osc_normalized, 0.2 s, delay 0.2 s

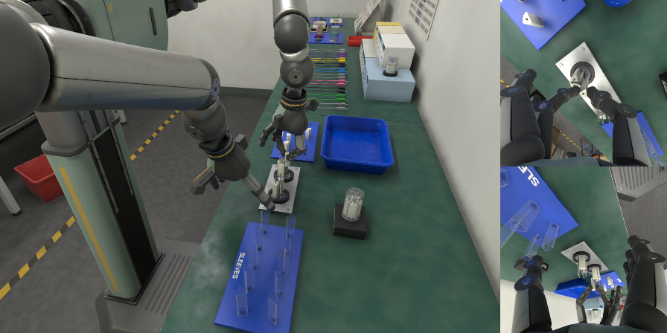R 398 -133 104, 17 33 -93, -89 46 0, 126, tips 0 -75 145, 23 74 147, 0 74 147, -23 74 147. L 471 49 97, -7 7 -100, 78 -62 -10, 7, tips 0 13 144, 23 -77 145, 0 -12 146, -23 -78 145. Base. Camera 560 -671 568, -21 79 -58, 97 24 -3

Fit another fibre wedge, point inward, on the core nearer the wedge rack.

[0.000, 0.000, 0.000, 0.000, 0.000, 0.000, -1.00, 0.000, 0.000, 0.000, 0.000, 0.000, 0.000, 0.000, 0.000, 0.000, 0.000, 0.000, 0.000, 0.002, 0.001, 0.002, 0.000, 0.000, 0.000, 1.00, 0.000, 0.000, 0.000, 0.000, 0.000, 0.000, 0.000, 0.000, 0.000, 0.000, 0.000, 0.000, 0.000, 0.000, 0.000]
